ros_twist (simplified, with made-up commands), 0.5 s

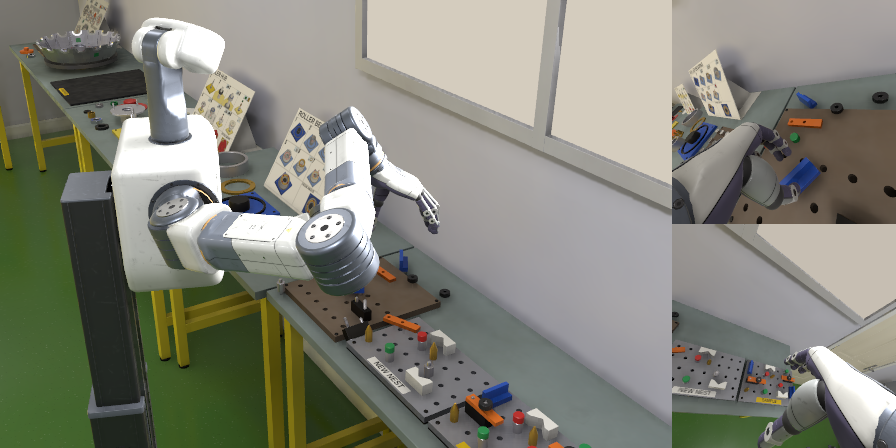R 460 -150 454, 0 0 -100, 100 0 0, 96, tips 15 -12 123, 21 106 124, 4 106 125, -13 107 122, -28 104 102. L 461 356 79, 12 -1 -99, -40 -92 -4, 39, tips 15 -18 125, 24 -71 125, 6 -72 125, -10 -40 66, -21 -39 59. Base. Camera 133 -1459 1126, 14 88 -44, 99 -16 -1

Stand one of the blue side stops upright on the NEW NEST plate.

right_twist: {linear: {x: 0.000, y: 0.000, z: 0.000}, angular: {x: 0.00, y: 0.00, z: 0.00}}
right_gripper: {position: 0.096}
right_thumb: {thumb_x: 0.000, thumb_y: 0.000, thumb_z: 0.000}
right_index: {index_x: 0.000, index_y: 0.000, index_z: 0.000}
right_middle: {middle_x: 0.000, middle_y: 0.000, middle_z: 0.000}
right_ring: {ring_x: 0.000, ring_y: 0.000, ring_z: 0.000}
right_little: {little_x: 0.000, little_y: 0.000, little_z: 0.000}
left_twist: {linear: {x: -0.001, y: 0.002, z: -0.013}, angular: {x: 0.06, y: 0.14, z: 0.38}}
left_gripper: {position: 0.023}
left_thumb: {thumb_x: 0.001, thumb_y: -0.020, thumb_z: -0.004}
left_index: {index_x: -0.002, index_y: 0.012, index_z: -0.003}
left_middle: {middle_x: 0.000, middle_y: 0.011, middle_z: -0.003}
left_ring: {ring_x: 0.000, ring_y: 0.000, ring_z: 0.000}
left_little: {little_x: 0.000, little_y: 0.000, little_z: 0.000}
cmd_vel: {linear: {x: 0.000, y: 0.000}, angular: {z: 0.000}}
